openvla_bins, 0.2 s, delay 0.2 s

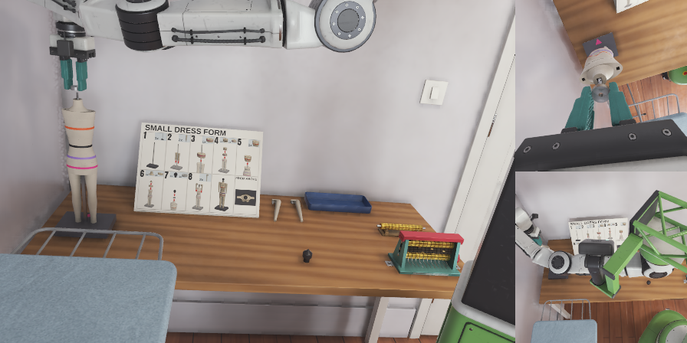R -474 -226 1054, -10 92 39, 99 12 -3, 26. Base. Camera 683, 10 -92 -38

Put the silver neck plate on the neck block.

128 128 129 128 128 128 0 128 128 128
